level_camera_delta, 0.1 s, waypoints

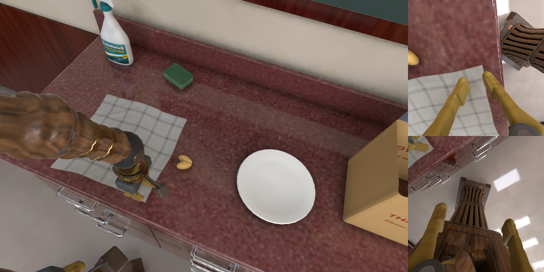R -148 431 -22, 0 100 -1, 39 -1 -92, 100. L -128 640 235, 0 100 0, -33 0 -94, 26. Camera 1574, 5 85 53, 100 -6 0

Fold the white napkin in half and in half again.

R500500499 L500516499500500499500
